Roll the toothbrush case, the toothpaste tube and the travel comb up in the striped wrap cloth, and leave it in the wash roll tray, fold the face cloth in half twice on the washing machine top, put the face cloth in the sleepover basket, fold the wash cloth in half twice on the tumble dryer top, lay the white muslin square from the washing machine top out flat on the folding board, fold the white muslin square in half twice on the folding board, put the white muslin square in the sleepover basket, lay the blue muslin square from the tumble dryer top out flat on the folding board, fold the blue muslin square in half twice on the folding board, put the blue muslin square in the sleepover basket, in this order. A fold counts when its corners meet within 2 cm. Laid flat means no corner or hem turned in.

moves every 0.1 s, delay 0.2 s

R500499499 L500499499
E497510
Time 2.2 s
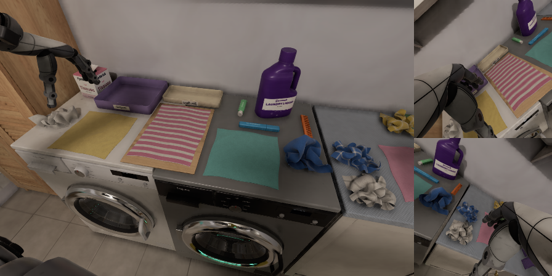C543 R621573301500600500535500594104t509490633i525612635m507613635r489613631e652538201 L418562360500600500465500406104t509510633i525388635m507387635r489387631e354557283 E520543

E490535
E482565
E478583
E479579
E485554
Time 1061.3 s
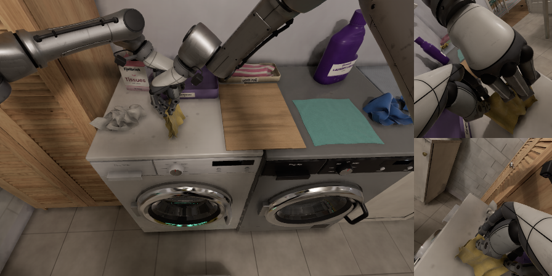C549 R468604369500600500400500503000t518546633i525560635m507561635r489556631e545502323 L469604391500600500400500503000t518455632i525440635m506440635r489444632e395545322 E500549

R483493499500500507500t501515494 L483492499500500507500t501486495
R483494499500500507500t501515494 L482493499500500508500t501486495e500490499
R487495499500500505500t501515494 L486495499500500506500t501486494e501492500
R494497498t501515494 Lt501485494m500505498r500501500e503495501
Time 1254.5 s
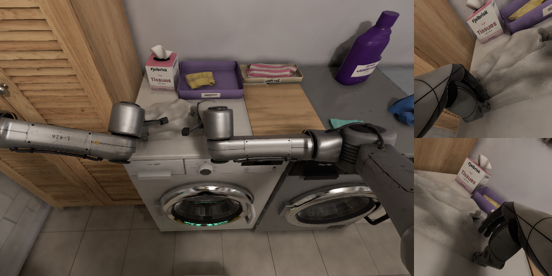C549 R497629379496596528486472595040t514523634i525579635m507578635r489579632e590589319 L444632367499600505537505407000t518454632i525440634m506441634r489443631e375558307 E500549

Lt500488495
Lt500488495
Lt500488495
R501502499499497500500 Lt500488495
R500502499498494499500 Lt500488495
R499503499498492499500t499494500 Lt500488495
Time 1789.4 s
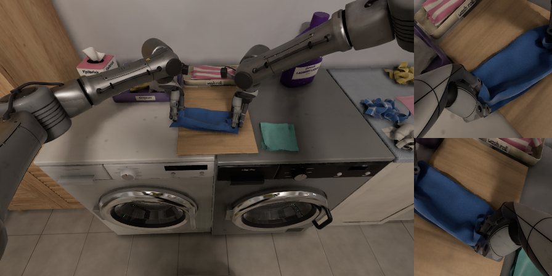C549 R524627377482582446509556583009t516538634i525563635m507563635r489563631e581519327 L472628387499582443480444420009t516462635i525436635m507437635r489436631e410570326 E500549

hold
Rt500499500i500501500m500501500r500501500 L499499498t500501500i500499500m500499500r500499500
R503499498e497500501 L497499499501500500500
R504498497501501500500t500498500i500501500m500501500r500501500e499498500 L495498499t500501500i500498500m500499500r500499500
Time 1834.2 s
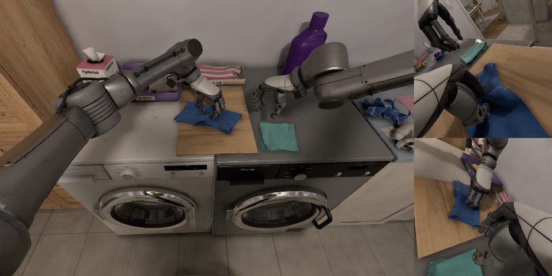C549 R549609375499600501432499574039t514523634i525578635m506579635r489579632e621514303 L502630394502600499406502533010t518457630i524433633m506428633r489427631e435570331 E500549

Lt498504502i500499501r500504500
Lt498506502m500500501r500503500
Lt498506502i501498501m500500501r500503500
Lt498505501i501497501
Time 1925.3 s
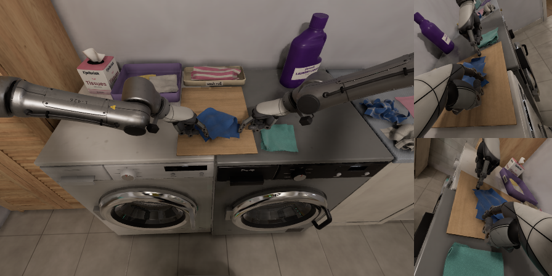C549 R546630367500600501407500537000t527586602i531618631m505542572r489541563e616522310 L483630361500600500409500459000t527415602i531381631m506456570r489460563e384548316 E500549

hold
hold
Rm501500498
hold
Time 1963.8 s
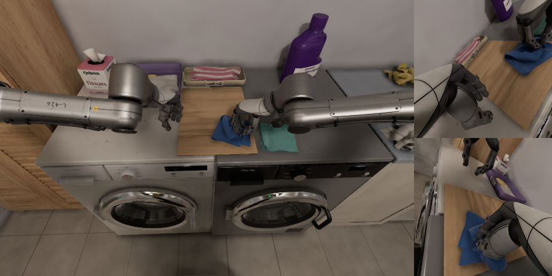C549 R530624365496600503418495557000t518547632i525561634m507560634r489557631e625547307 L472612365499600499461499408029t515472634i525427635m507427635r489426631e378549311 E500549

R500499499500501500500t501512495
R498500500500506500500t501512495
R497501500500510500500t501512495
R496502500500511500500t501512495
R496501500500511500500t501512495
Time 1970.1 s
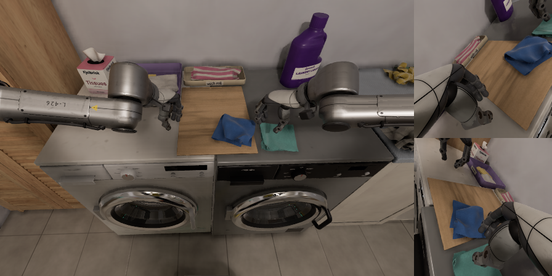C549 R550612362498600503432496573041t514522634i525579635m506579635r489580631e637541292 L472612365499600499461499408029t515472634i525427635m507427635r489426631e378549311 E500549

R504497499
R500499499500500500500
R499499499
Li500499500
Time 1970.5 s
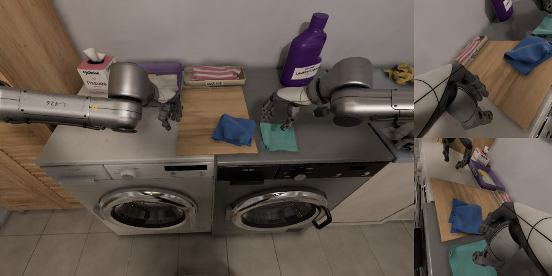C549 R554610362497600504429495570040t514523634i525578635m506579635r489579631e640537288 L472612365499600499461499408029t515472634i525427635m507427635r489426631e378549311 E500549

Lt501494501i501489501m500494502r500499500
Lt505470496i502463498m500474505r499487502
Lt510445484i503438484m499441497r498465501
Lt513437471i502436471m498426481r495437487
Lt510455474i501464478m498439470r494440478
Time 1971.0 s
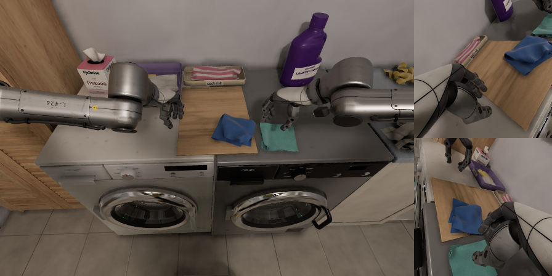C549 R554610362497600504429495570039t514523634i525578635m506579635r489579631e640537288 L472612365499600499461499408033t518454633i527401636m507408640r488417633e378549311 E500549

Lt506476481i500485488
Lt501494495i501494494m500492493
Li501500500m500510509r499495495
Lt499505501i502510509m500558526r501523514
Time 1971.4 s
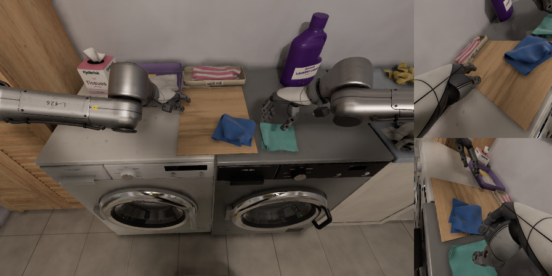C549 R554610362497600504429495570039t514523634i525578635m506579635r489579631e640537288 L472612365499600499461499408040t529399605i528350610m505336612r482351613e378549311 E500549

Lt499509499i502525519m500605500r505583512
Lt498514497i502523516m501601448r507607471
Li501521512m502557437r505575439
Lt499507498i500510505r502525443
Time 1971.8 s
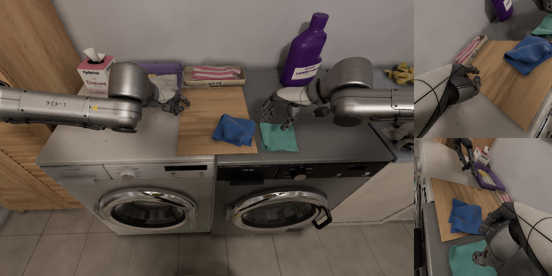C549 R554610362497600504429495570039t514523634i525578635m506579635r489579631e640537288 L472612365499600499461499408000t529404604i531366623m504426629r485410630e378549311 E500549

Li500506503
Lt500502500m500500497
Ri500501500 Lm500500497
Rt501509500i501511501m500505501r500501500
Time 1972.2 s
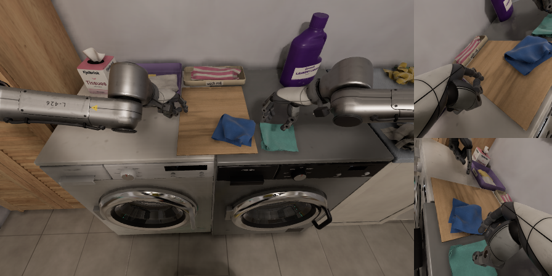C549 R554610362497600504429495570039t514523634i525578635m506579635r489579631e640537288 L472612365499600499461499408000t528413601i531381631m506458575r489460564e378549311 E500549

Rt506536496i502535496m500528504r499513501
Rt512562482i503556485m499555497r498533500 Lm500500497
Rt513565471i503559472m498569481r494562484
Rt510547471i501535478m498554474r493559475
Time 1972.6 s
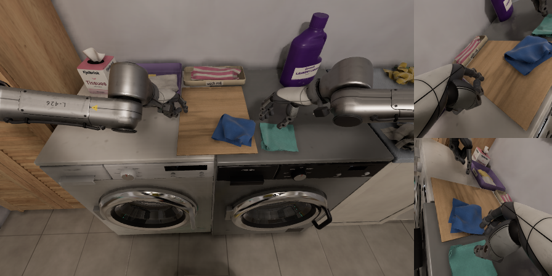C549 R554610362497600504429495570039t518545634i526603635m507597639r488588632e640537288 L472612365499600499461499408000t527414602i531381631m505457574r489460564e378549311 E500549

Rt505523482i500514488m499524484r495538477 Lm501500497
Rt501505495i500505494m500509491r498509493
Rt500498502i501499501m500494504r500497503
Rt499494502i502489510m500446522r501474516
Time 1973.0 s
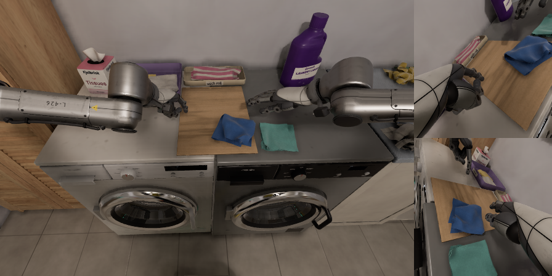C549 R554610362497600504429495570037t530602604i528650610m505660616r481653609e640537288 L472612365499600499461499408000t527414602i531381631m506457572r489460564e378549311 E500549

Rt499491499i502475519m501395499r505418513 Lm500500497
Rt498487496i502478516m501399453r507395470
Rt498488497i501480511m500443437r506425435
Rt499495498i501490505m500486461
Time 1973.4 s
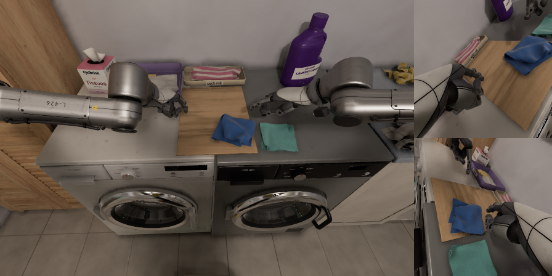C549 R554610362497600504429495570000t529596604i530633623m506574628r485591630e640537288 L472612365499600499461499408000t527414602i531381631m506457572r489460564e378549311 E500549

Rt499496502i500494503m500499488
Ri500498501
R499500499t500498501 L501500498501501500500
R501503498500496499500t500499499m501500497r500500499 L507501496501507500500
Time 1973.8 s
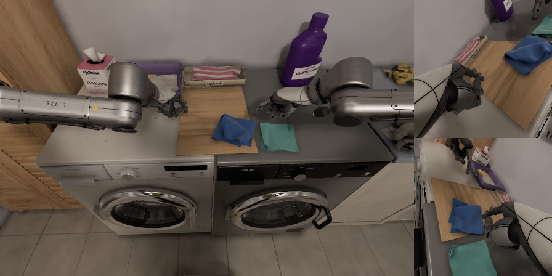C549 R554610362497600504429495570000t527586603i531619631m505543575r489541564e640537288 L472612365499600499461499408000t527414602i531381631m506456571r489460564e378549311 E500549

R503507496499492499500 L513502494500514499500
R503508496499491499500 L517503493500517499500
R503508496499491499500m500500497 L517504492500517499500
R503508496499491499500 L517503492500517500500
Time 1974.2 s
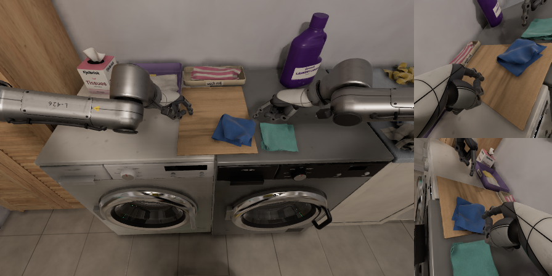C549 R555612362497600503424496565000t527586601i531619631m506543574r489541563e639537288 L476613363500600500449500414000t527414602i531381631m506456571r489460564e379549311 E500549

R503508496499491499500e495495507 L517503493500517500500
R502508496499491498500e494495508 L517504492500516499500
R502509496499491498500m500500497e495496507 L517504492500516499500
R501509496499491499500 L517504492500516499500
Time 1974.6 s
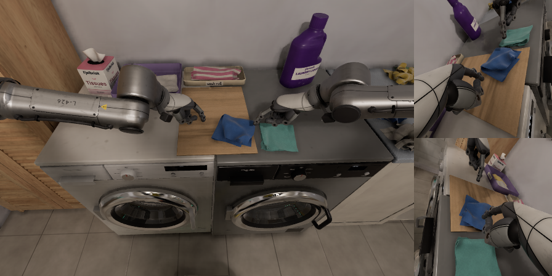C549 R557617360498600501416498554000t527585602i531619631m506543572r489541563e638535289 L483615361499600500429499429000t527414602i531381631m506456571r489460564e381549314 E500549

R500508496499491499500 L518504493500516499500
R498509497500491499500 L520508495500513500500
R497509497500491500500 L522510498500510500500e520503513
R496510497500491500500 L523513498500508500500e521503513
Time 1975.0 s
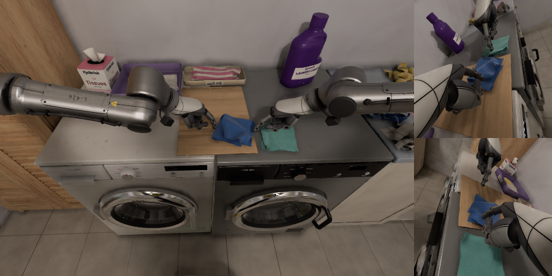C549 R557620359500600500409500542000t527585602i531619631m505543571r489541563e637534292 L491617358500600500415500448000t527414602i531381631m506456571r489460564e386548317 E500549

R495510497500492500500 L523513497500508499500e521506512
R495511497500493500500 L523513497500508499500
R496510498500495500500 L522512498500507500500
R497513498 L516517498500505500500
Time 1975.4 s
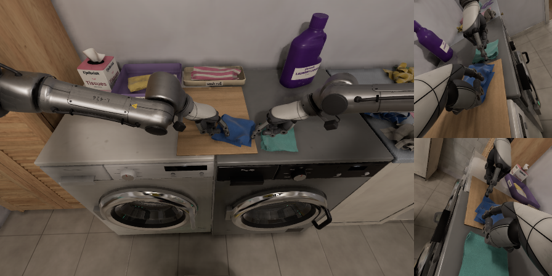C549 R555626358500600500405500531000t527585602i531619631m505543571r489541563e635538294 L501623357500600499409500459000t527414602i531381631m506456571r489460564e394550322 E500549

R498512499 L509519499
R498508499 L502513499
L499505498
L499499498
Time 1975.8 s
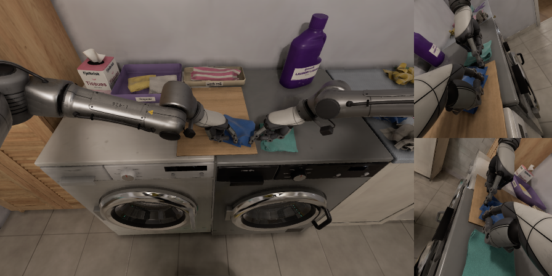C549 R555631358500600500404500527000t527585602i531619631m505543571r489541563e634541296 L507631357500600499407499464000t527414602i531381631m506456571r489460564e401555325 E500549

hold
hold
hold
hold
L498499500
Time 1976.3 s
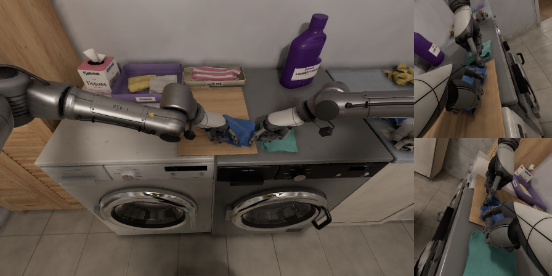C549 R555632358500600500404500527000t527585602i531619631m505543571r489541563e634541297 L507631357500600499407500464000t527414602i531381631m506456571r489460564e401556325 E500549

hold
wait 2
L500500499
R499500499 L500501499
R499502499 L499502498
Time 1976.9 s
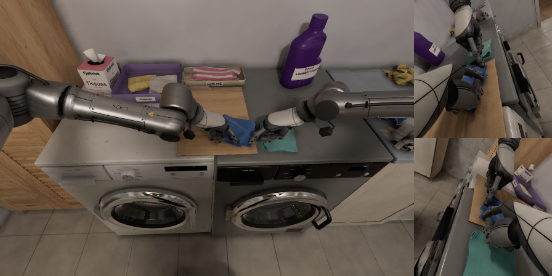C549 R555632358500600500404500527000t527585602i531619631m505543571r489541563e634541297 L507631357500600499407500464000t527414602i531381631m506456571r489460564e401556325 E500549

R499502498 L499502498
R499502498 L499502499
R499502499 L499502499
L499502499
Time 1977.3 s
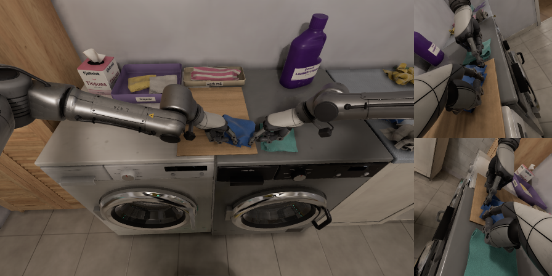C549 R555632358500600500404500527000t527585602i531619631m505543571r489541563e634542297 L507632357500600499407500464000t527414602i531381631m506456571r489460564e401557325 E500549

R499501499 L499502499
hold
hold
R500500499
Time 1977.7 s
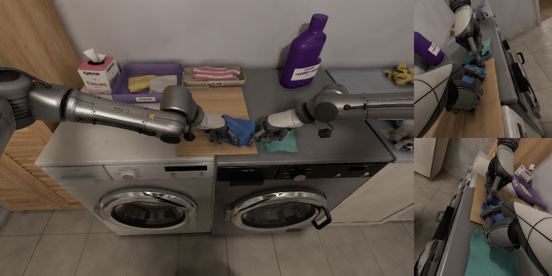C549 R555633358499600501404499528000t527585602i531619631m505543571r489541563e634542297 L507633357501600499407500464000t527414602i531381631m506456571r489460564e401558325 E500549

Li499501500
hold
R499500499 Li499502500
hold
R498500499i499498500
R496500499 Li500502501
R495500498
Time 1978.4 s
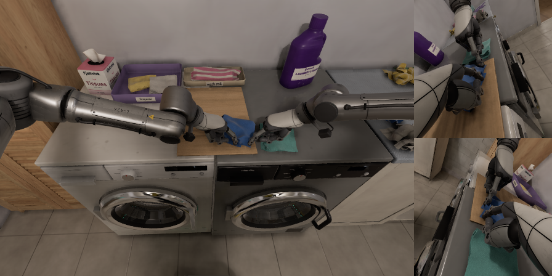C549 R555633358499600500404499528000t527585602i531619631m505543571r489541563e634542297 L507633357501600499407501464000t527414602i531381630m506456571r489460564e401558325 E500549

R494500498i500498501 Li500502502
R494500498i501500501
R494500499i501498501 Li499503501
R495500499i501500500
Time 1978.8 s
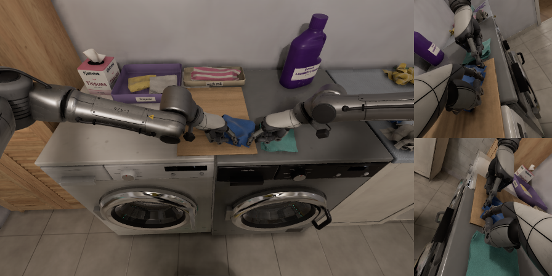C549 R553633358499600500404499528000t527585602i530617631m505543571r489541563e633543298 L507633357501600499407501464000t527414602i531381631m506456571r489460564e401558325 E500549

R495500498
R494501498i500502500 L499500499
R493500498
R494500498
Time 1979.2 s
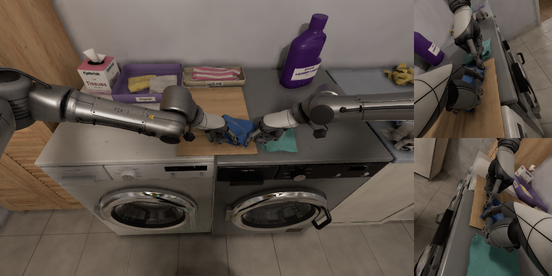C549 R551633358499600500404499528000t527585602i531618631m505543571r489541563e632543298 L507633357501600499407501464000t527414602i531381631m506456571r489460564e401558325 E500549

R494500498
R495500498
Li500502502
hold
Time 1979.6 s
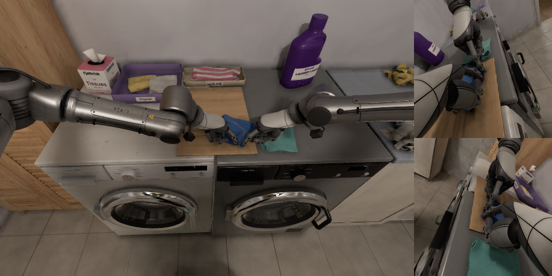C549 R549633358499600500404499527000t527585602i531619631m505543571r489541563e632543299 L507633357501600499407501464000t527414602i531381631m506456571r489460564e401558325 E500549

hold
hold
Ri501499500 L498498498i500501500
L497496497i500502500
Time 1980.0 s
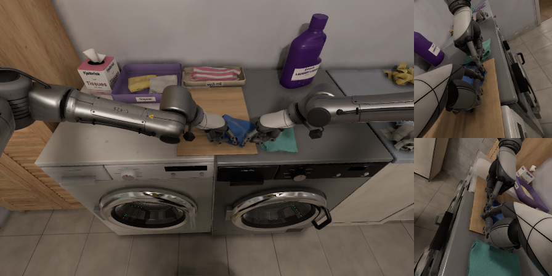C549 R548633357499600500404499528000t527585602i531619631m505543571r489541563e632543300 L507633357501600500407501464000t527414602i531381632m506456571r489460564e401558325 E500549

L496495497i500501499
L494493497
L487489497i500498499
Ri500498500 L480486498
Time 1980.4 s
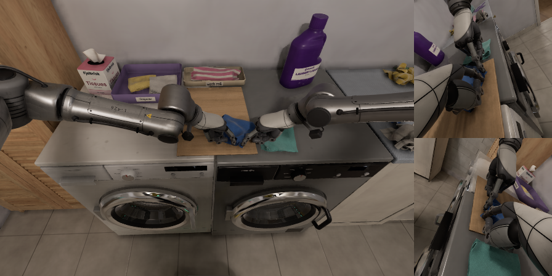C549 R548633357499600500404499528000t527585602i531619631m505543571r489541563e631543299 L506631356500600499407500464000t527414602i531383632m506456571r489460564e400557324 E500549

L476485499
L476485499
R499500499 L476485499
Ri500499501 L478486499
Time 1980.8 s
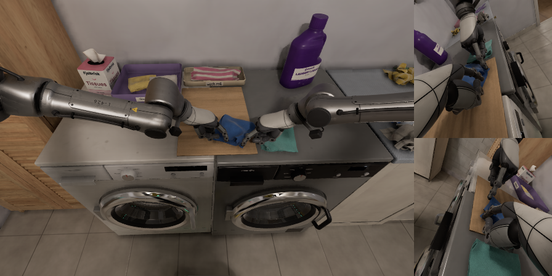C549 R548633357499600500404499528000t527585602i531619630m505543571r489541563e632543299 L498626356500600500407500464000t527414602i531381631m506456571r489460564e394552322 E500549

L486491499
hold
hold
hold
